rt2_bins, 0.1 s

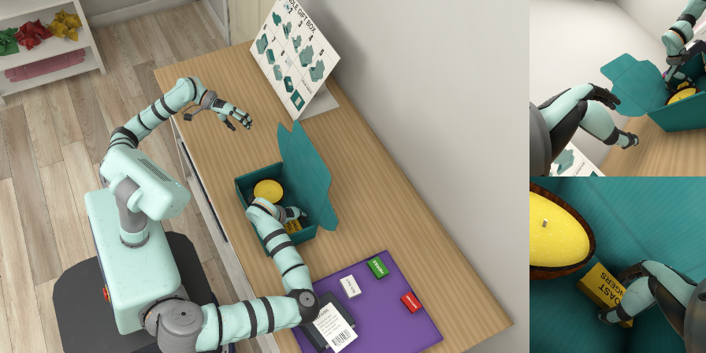R 504 19 859, 5 0 -100, 100 -1 5, 57, tips 13 5 105, 18 74 106, 3 75 105. L 465 329 1013, 41 -50 -77, -49 59 -64, 60, tips 12 -3 104, 18 -76 105, 3 -76 105. Base. Camera 142 -561 2202, 23 49 -84, 91 -41 1

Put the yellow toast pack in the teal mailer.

0 128 128 131 128 128 128 73 128 128 128 128 128 128 128 128 128 128 128 128 128 128 128 65 128 128 128 128 128 128 128 128 128 128 128 128
